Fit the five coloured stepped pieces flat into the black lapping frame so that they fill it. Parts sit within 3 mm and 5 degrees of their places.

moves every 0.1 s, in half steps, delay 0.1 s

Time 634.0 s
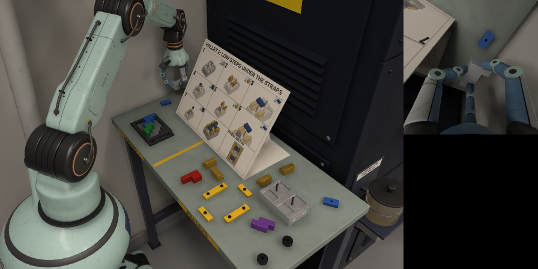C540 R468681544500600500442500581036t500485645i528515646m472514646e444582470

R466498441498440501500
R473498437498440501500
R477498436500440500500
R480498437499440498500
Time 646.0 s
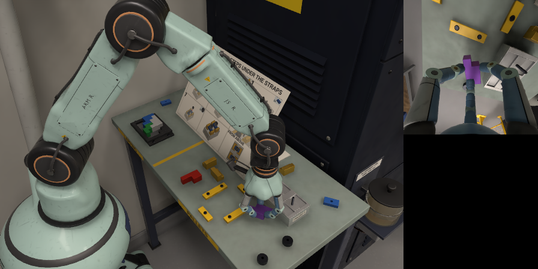C540 R529683395500600501590499543028t500480646i522514646m483509646e470561401

R434480578500474500500
R431492583500472500500
R431498583501472502500m509498496
R431500583501474502500
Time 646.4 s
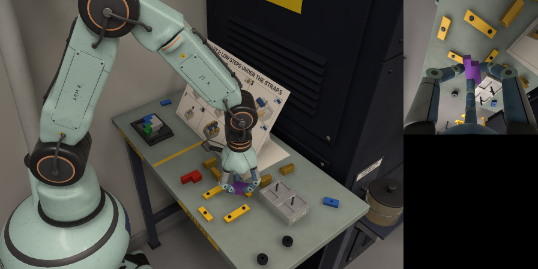C540 R515679412501600500580499560028t500480646i523513647m483510646e458554407

R431500580501474502500
R431500580501474502500
R432498582501474502500
R432498582501474502500
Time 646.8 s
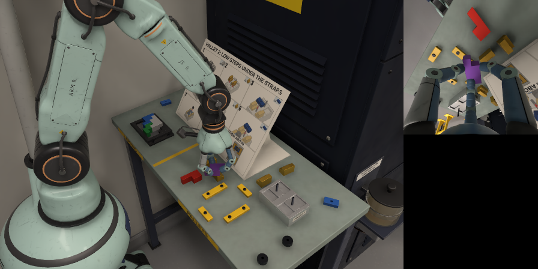C540 R500680430501600500567500575028t500480646i523513647m484510646e449550412

R432500582501474502500
R432500582501474502500
R431500583501472502500
R431500583502472503500
